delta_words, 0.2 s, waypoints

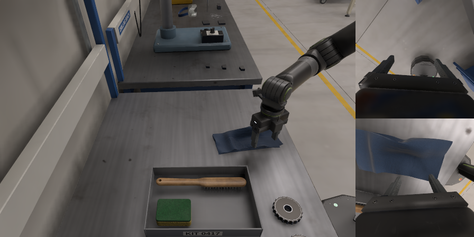R 271 610 587, 2 100 0, 93 -2 37, 75. L 596 552 -88, 0 100 0, -69 0 72, 110. Camera 1547, -3 65 76, 100 5 0

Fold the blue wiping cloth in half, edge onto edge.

R right 3 down 13 ccw 2 close 8 L right 0 tipaway 0
